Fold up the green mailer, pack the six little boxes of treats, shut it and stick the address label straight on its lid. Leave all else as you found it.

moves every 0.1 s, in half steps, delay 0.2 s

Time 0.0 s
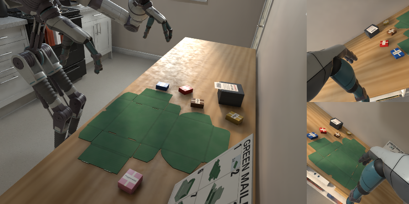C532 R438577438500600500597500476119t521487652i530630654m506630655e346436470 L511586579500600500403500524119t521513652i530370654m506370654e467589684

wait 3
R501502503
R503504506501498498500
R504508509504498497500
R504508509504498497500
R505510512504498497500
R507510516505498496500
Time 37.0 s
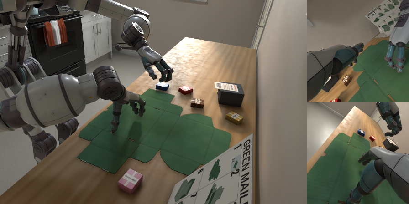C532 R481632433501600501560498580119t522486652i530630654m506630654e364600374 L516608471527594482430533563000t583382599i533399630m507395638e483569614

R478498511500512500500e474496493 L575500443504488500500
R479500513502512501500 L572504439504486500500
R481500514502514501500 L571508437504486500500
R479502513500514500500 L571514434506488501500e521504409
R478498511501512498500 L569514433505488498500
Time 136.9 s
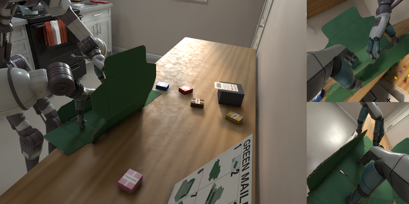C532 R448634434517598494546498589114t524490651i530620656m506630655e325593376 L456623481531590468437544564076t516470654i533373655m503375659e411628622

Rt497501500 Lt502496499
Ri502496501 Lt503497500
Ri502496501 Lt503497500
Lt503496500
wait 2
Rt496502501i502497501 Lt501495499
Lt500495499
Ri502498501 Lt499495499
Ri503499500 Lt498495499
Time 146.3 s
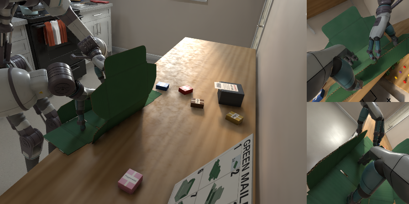C532 R448634434517598494545498589115t523490651i530621656m506630655e326593376 L456623481531590468438544564077t518471654i533373655m503375659e411627623

R504516497509500521500i501497501 L479494479501492503500t500499500
R504516497511500522500i502498501 L482490474503492504500t499504500
R504516497511500522500i502498501 L486490472504492502500t499507500
R504518497510500524500i501499500 L490490472504490502500t499507500
R501518498508502518500 L498492471504490505500t500507501
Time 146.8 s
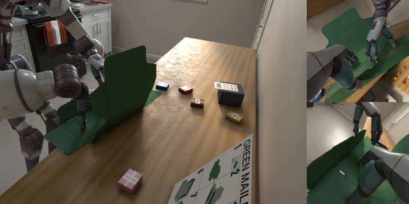C532 R448634434503600501545498589115t523490651i530621656m506630654e333594378 L452621477531590470434543561081t516475654i533373655m503375659e409633613

Ri500501499 L506494472504492505500t501507500
Ri499508498 L511496472503492504500t502507500
Ri499509498 L516498475503494504500t502506500
Ri499507498 L515500481t501506500
Ri500503499 L510502490502498501500t500504500e511496488
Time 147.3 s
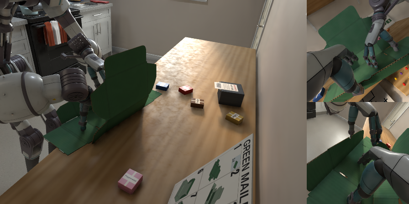C532 R449634434495600506546497589117t522490651i530625655m506631654e336594378 L453620471530592475427539557097t515492654i533373655m503375659e411636599

R497518501m501499502 Lt499503499
L503502499t497504499
L501502498t495506498
Lt494507498
Lt494506498
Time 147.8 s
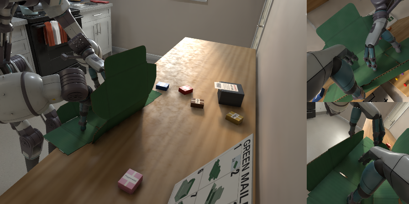C532 R449634434496600506546497589119t522490651i530630653m506630654e336594378 L454620469530593477426538556108t513503653i533373655m503375659e412635597

Lt495505498
Lt496503498
Lt498503499
Lt499503499
Rm500500501 Lt497503499
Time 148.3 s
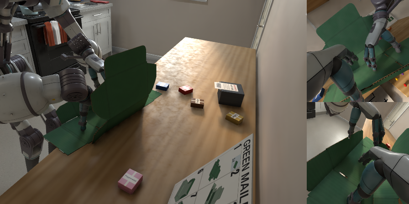C532 R449634434496600506546496589119t522490651i530630653m506630655e335594378 L454620469530593477426538556118t506513649i533373655m503375659e412635597

Lt496502498
Lt495503498
Lt498504498
Lt500505498
Lt505506499
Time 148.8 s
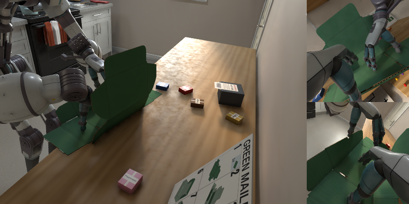C532 R449634434496600506546496589119t522490651i530630653m506630655e335594378 L454619469530593477426538556119t502520647i533373655m503375659e412635597

Lt511506499
Rm501500500 Lt513506500
Lt514505499
Lt513504499
hold
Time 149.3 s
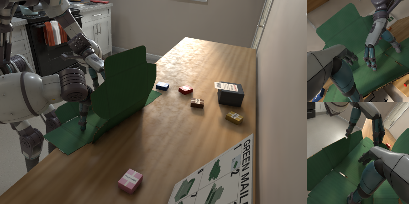C532 R449634434496600506546497589119t522490651i530630653m506630654e336594378 L454619469530593477426538556119t515527646i533373655m503375659e412635597

Lt502502499
Rm500500501 Lt493501499
Lt486501498
Lt487502497
Lt489501497
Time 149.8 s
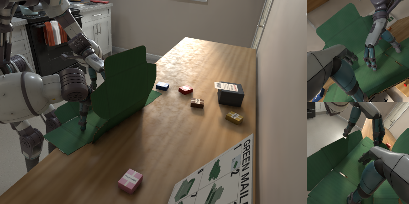C532 R449634434495600506546497589119t522490651i530630653m506630654e336594378 L454619469530593477426538556119t520534643i533373655m503375659e412635597

Lt489501496
Rm501500502 Lt498502498
Lt506502500
Lt509502501
hold
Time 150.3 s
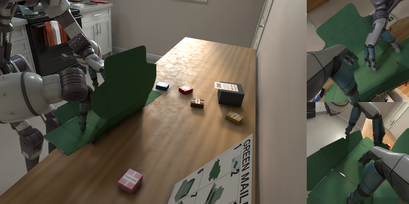C532 R449634434496600506546497589119t522490651i530630653m506630655e335594378 L454619469530593477426538556119t506535639i533373655m503375659e412635597

hold
Lt501500500
Lt501500500
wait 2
Rm500499500
Rm500499500
Rm500499500
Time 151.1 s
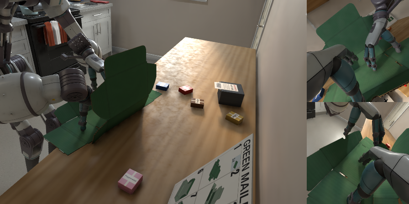C532 R449634434496600506546497589119t522490651i530630653m506630655e335594378 L454620469530593477426538556119t514536640i533373655m503375659e412635597

Rm500500501
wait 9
Rm501500501
hold
hold
hold
Lt496500499
Lt497498500
Lt501492505i499498499m501499499
Lt508485510i498497499m502497497
Lt506481510i497497499m503495496
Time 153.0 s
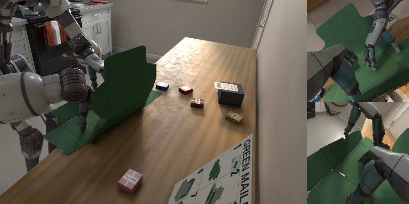C532 R449634434496600506546497589119t522490651i530630653m506630654e335594378 L454620469530593477426538556119t511535640i533373655m503375659e412635597

Lt507482509i498496499
Lt506487506
Lt506490504m500499499
Lt505492503
hold
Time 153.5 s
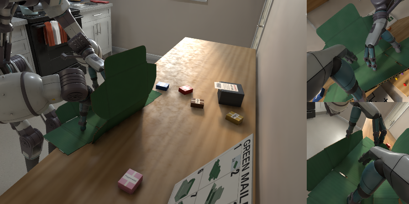C532 R449634434496600506546497589119t522490651i530630653m506630654e335594378 L454619469530593477426538556119t519518650i530372654m506370655e412635597

Rm500500501 Lt503495502
hold
hold
Lt501496501
hold
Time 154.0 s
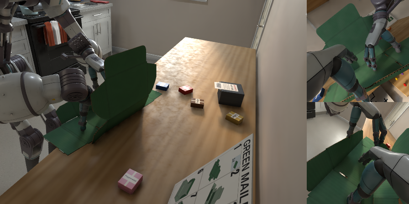C532 R449634434496600506546497589119t522490651i530630653m506630654e335594378 L454619469530593477426538556119t522513652i530372654m506370654e412635597

hold
Rm501500501
hold
Lt501497501
hold
Lt502498501
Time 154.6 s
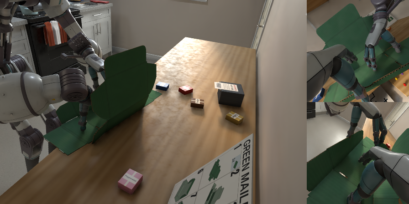C532 R449634434496600506546497589119t522490651i530630653m506630654e335594378 L454619469530593477426537556119t522513652i530372654m506370654e412635597

Lt501498501
hold
Lt501498500
Lt501498500
hold
Lt499500500
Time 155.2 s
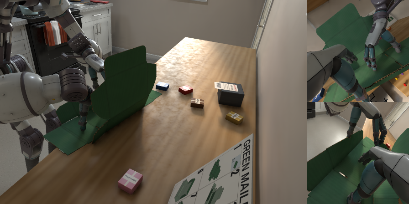C532 R449634434496600506546497589119t522490651i530630653m506630654e335594378 L454619469530593477426538556119t523512652i530372654m506370654e412635597

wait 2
Lt500499500
hold
Lt500499500
Lt499500500
hold
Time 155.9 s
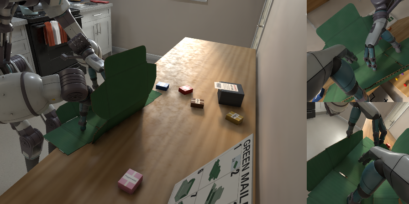C532 R449634434496600506546497589119t522490651i530630653m506630654e335594378 L454620469530593477426538556119t522513651i530372654m506370654e412635597

hold
L506502501t500494502i500501500m500501500
L512504502500502500500t500493502i500504500m500504500
L513500501i500506500m500508500
L512496495i500506499m500510500
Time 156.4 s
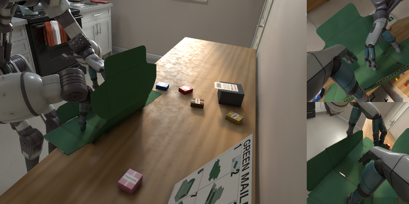C532 R449634434496600506546497589119t522490651i530630653m506631655e335594378 L455620469530592477427538557115t522511652i530379656m506373654e412635598

Rm501500500 L513496493i500505498m500511500
L513496493i500506499m500510500
L514496492i500507500m500510500
L514498492i500509500m500510500
L516502491502500501500i500505500m500505500
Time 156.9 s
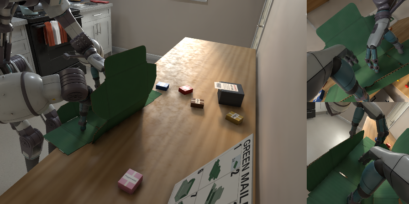C532 R449634434495600506546497589119t522490651i530630653m506631654e336594378 L457618468530593477427538557102t523510653i530388655m506388654e414634596

L517506489503500504500i500505500m500505500
Rm501499501 L520506488t499493501i500502500m500501500
L521508487t499490502i500503500m500501500
L521508487502500501500t499489502i500502500
Rm501499502 L522510485t499489502i500503500m500501500
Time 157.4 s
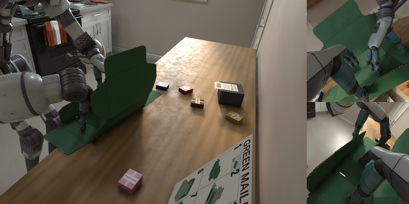C532 R449634434495600506546497589119t522490651i530630653m506631654e336594378 L461619466528593478426536557094t522509653i529395655m506395654e416634593

L522512485501502503500t499489502
L519514486503502504500t499492502
L514510492502500501500t500495501i500499500m500499500
hold
hold
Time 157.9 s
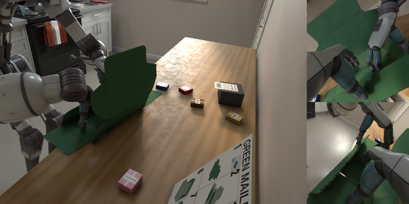C532 R449634434496600506546496589119t523490651i530630653m506630655e335594378 L465620463525595480425532558087t522504654i529398655m506395654e419633590

hold
Rm500499501
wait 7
Rm501499500
hold
hold
hold
Rm501499501
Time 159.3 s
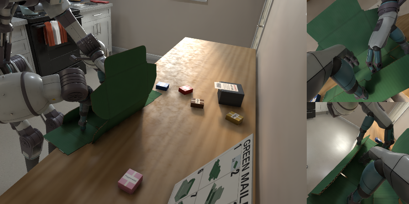C532 R449634434495600506546497589119t523490651i530630653m506630654e336594378 L465620463525595480425532558088t522504654i529397655m506395654e419633590

hold
hold
hold
hold
Rm501499502
hold
hold
hold
hold
Rm501499501
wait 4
L511500492500500500500
L517494486501500503500
Rm501499500 L518496485503500504500e520490484
